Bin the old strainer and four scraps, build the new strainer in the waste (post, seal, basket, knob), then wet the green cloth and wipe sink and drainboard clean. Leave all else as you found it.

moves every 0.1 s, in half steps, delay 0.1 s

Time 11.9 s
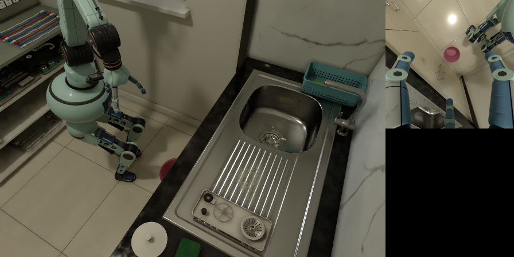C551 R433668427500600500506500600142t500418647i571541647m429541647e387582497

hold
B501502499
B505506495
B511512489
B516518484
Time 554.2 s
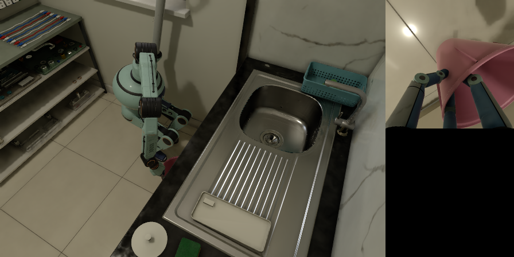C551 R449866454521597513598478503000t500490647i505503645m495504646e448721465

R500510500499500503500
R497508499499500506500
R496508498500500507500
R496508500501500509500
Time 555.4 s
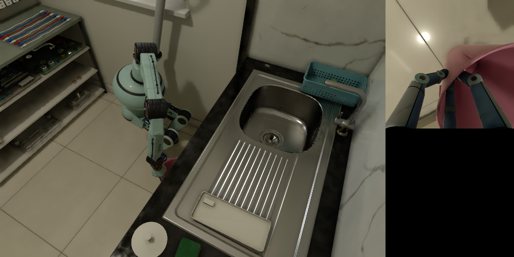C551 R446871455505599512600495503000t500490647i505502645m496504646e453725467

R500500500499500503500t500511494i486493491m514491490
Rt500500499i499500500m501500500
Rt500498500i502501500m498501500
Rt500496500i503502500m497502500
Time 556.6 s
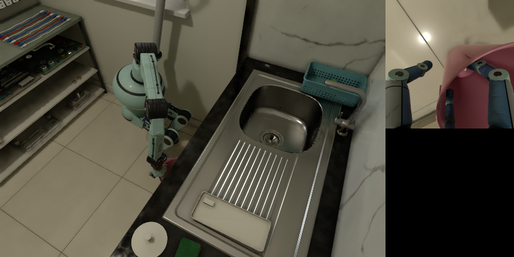C551 R446871455503599512600496503078t500453647i541523647m459524647e454725467

hold
hold
hold
hold
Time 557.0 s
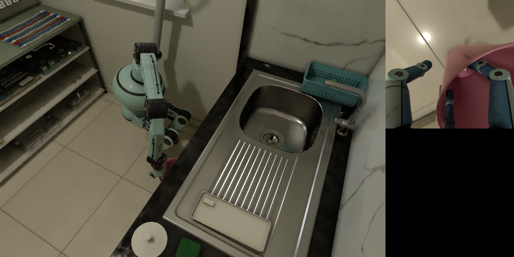C551 R446871455503599512600496503079t500452647i541524647m459524647e454725467

hold
hold
hold
hold
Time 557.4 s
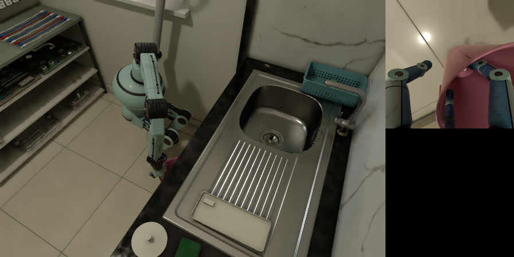C551 R446871455503599512600496503079t500452647i541524647m459524647e454725467

R499488498
R501474497
R500458496
R499448494
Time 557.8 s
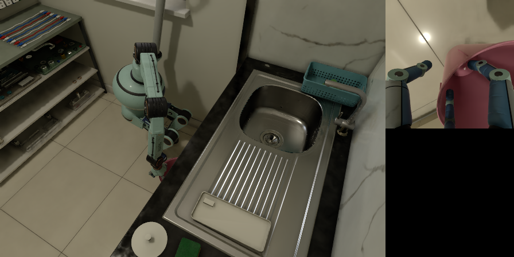C551 R446867454503599512600496503079t500452647i541524647m459524647e454722467

R497446495
R497448495
R499448494
R499444494
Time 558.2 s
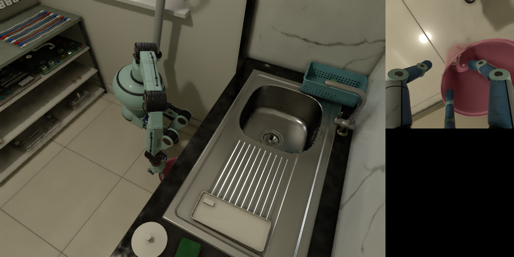C551 R446856453503599512600496503079t500452647i541524647m459524647e455711465

R499430494501506497500
R496416493501512497500
R496410493499514498500
R497410495499516498500
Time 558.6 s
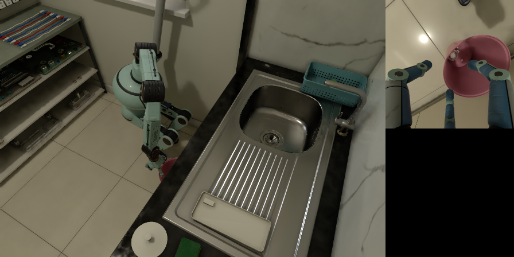C551 R445839451505599511600495497079t500452647i541524647m459524647e454696466

R497406495500516496500
R499404494500514496500
R500404493501516497500
R501410494501514497500
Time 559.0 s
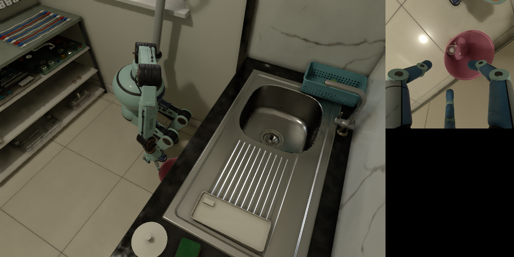C551 R445818450509599508599492485079t500452647i541524647m459524647e452676470

R500430496501512497500
R499454498501508497500
R499478498
hold
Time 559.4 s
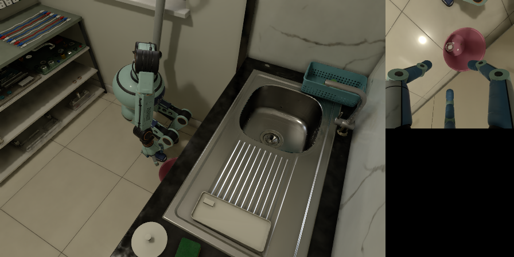C551 R445804449512599507597490478079t500452647i541524647m459524647e450662475

R500500500500500500500
R500500500
hold
hold
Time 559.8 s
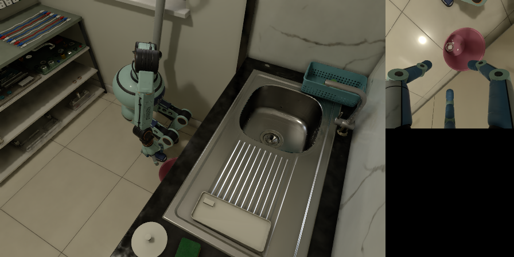C551 R445804449512599507597490478079t500452647i541524647m459524647e450661475

hold
hold
hold
hold
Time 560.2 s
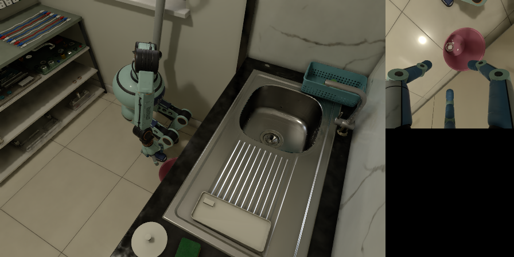C551 R445804449512599507597490478079t500452647i541524647m459524647e450662475

hold
hold
hold
hold
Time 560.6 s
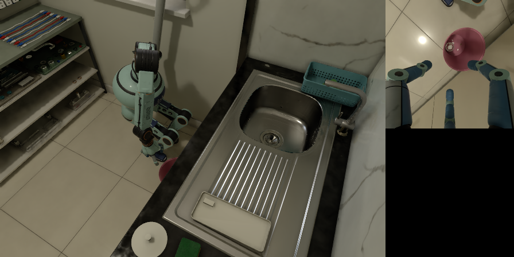C551 R445804449512599507597490478079t500452647i541524647m459524647e450662475

hold
hold
hold
hold
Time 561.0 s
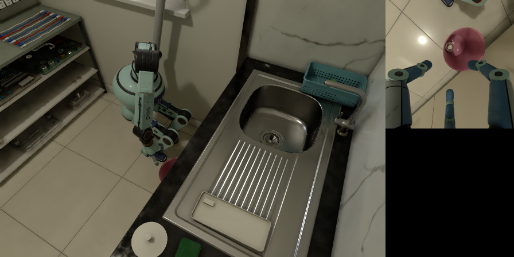C551 R445804449512599507597490478079t500452647i541524647m459524647e450662475

done
